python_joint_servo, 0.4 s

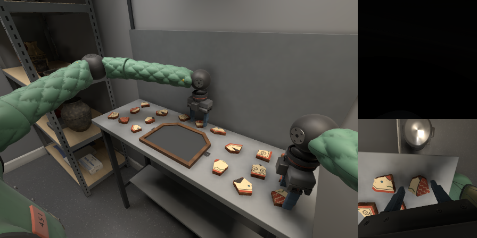R joints 114 74 -112 124 95 -88 122, 610 -412 850, 0 -1 -100, -96 -27 1, 67. L joints 100 26 -98 95 -82 85 -114, 797 -1 850, 0 0 -100, -4 -100 0, 64. Torso joints 473. Base. Camera 186 -370 1286, 67 54 -51, 62 -79 -2
right.servo_j([1.985, 1.296, -1.948, 2.156, 1.665, -1.533, 2.133])
right.gripper.move(0.067)
left.servo_j([1.740, 0.459, -1.718, 1.660, -1.437, 1.479, -1.996])
left.gripper.move(0.064)
torso.move(0.473)
base.move(0.000, 0.000, 0.000)

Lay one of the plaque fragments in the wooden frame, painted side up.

right.servo_j([1.989, 1.295, -1.982, 2.158, 1.650, -1.508, 2.133])
left.servo_j([1.730, 0.457, -1.732, 1.660, -1.446, 1.463, -2.003])
torso.move(0.475)
base.move(0.000, 0.000, -0.001)
